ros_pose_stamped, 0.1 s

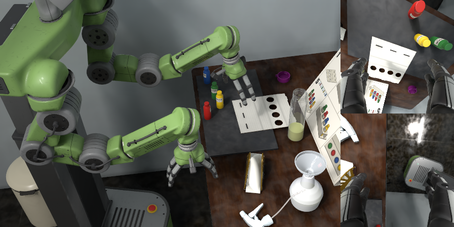R 423 -130 123, 0 1 -100, -94 -34 0, 126, tips 18 -74 147, 18 74 147, -18 74 147, -18 -74 147. L 538 279 141, 16 8 -98, -57 82 -3, 126, tips 18 74 146, 18 -74 147, -18 -74 147, -18 74 147. Base. Camera 675 -1068 1358, -21 68 -70, 98 19 -11
right_pose: {position: {x: 0.4233, y: -0.1298, z: 0.1233}, orientation: {x: -0.819, y: 0.574, z: 0.002, w: 0.003}}
right_gripper: {position: 0.1261}
right_thumb: {thumb_x: 0.0184, thumb_y: -0.0738, thumb_z: 0.1467}
right_index: {index_x: 0.0184, index_y: 0.0737, index_z: 0.1467}
right_middle: {middle_x: -0.0184, middle_y: 0.0737, middle_z: 0.1467}
right_ring: {ring_x: -0.0184, ring_y: -0.0737, ring_z: 0.1467}
left_pose: {position: {x: 0.5380, y: 0.2786, z: 0.1414}, orientation: {x: -0.297, y: 0.951, z: 0.014, w: 0.087}}
left_gripper: {position: 0.1261}
left_thumb: {thumb_x: 0.0184, thumb_y: 0.0737, thumb_z: 0.1465}
left_index: {index_x: 0.0184, index_y: -0.0739, index_z: 0.1469}
left_middle: {middle_x: -0.0184, middle_y: -0.0742, middle_z: 0.1468}
left_ring: {ring_x: -0.0184, ring_y: 0.0738, ring_z: 0.1469}
base: {forward: 0.0000, left: 0.0000, turn_left: 0.000}

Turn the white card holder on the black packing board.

right_pose: {position: {x: 0.4226, y: -0.1300, z: 0.1236}, orientation: {x: -0.819, y: 0.574, z: 0.002, w: 0.003}}
left_pose: {position: {x: 0.5864, y: 0.2893, z: 0.1263}, orientation: {x: -0.235, y: 0.962, z: 0.019, w: 0.135}}
left_thumb: {thumb_x: 0.0184, thumb_y: 0.0738, thumb_z: 0.1464}
left_index: {index_x: 0.0184, index_y: -0.0739, index_z: 0.1470}
left_ring: {ring_x: -0.0184, ring_y: 0.0729, ring_z: 0.1468}
base: {forward: -0.0001, left: -0.0001, turn_left: 0.000}
